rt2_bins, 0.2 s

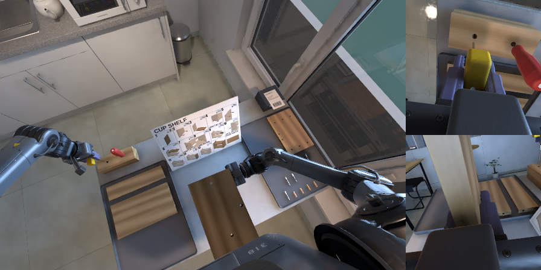R 234 -84 207, 3 100 2, 100 -3 1, 20. L 549 363 191, 0 0 -100, -1 -100 0, 26. Base. Camera 209 -21 959, 30 -13 -94, -40 -92 0

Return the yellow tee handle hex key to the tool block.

0 128 127 128 129 126 128 254 129 128 124 128 128 128 255 128 128 128
